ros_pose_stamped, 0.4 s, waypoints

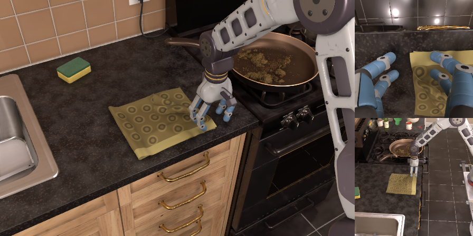R 808 -13 32, 0 -1 -100, 0 100 -1, 59, tips 19 -39 148, 18 36 148, -18 38 148, -18 -38 147. Base. Camera 196 469 772, 62 -37 -69, -50 -87 2
pose: {position: {x: 0.8076, y: -0.0131, z: 0.0318}, orientation: {x: 0.000, y: 1.000, z: -0.003, w: 0.000}}
gripper: {position: 0.0594}
thumb: {thumb_x: 0.0188, thumb_y: -0.0391, thumb_z: 0.1477}
index: {index_x: 0.0184, index_y: 0.0363, index_z: 0.1477}
middle: {middle_x: -0.0184, middle_y: 0.0379, middle_z: 0.1478}
ring: {ring_x: -0.0184, ring_y: -0.0379, ring_z: 0.1472}
base: {forward: 0.0000, left: 0.0000, turn_left: 0.000}

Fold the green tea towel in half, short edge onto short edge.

pose: {position: {x: 0.8116, y: -0.0110, z: 0.0618}, orientation: {x: -0.013, y: 1.000, z: -0.003, w: 0.000}}
gripper: {position: 0.0757}
thumb: {thumb_x: 0.0188, thumb_y: -0.0464, thumb_z: 0.1464}
index: {index_x: 0.0184, index_y: 0.0455, index_z: 0.1471}
middle: {middle_x: -0.0184, middle_y: 0.0456, middle_z: 0.1464}
ring: {ring_x: -0.0184, ring_y: -0.0464, ring_z: 0.1471}
base: {forward: 0.0000, left: -0.0002, turn_left: 0.000}
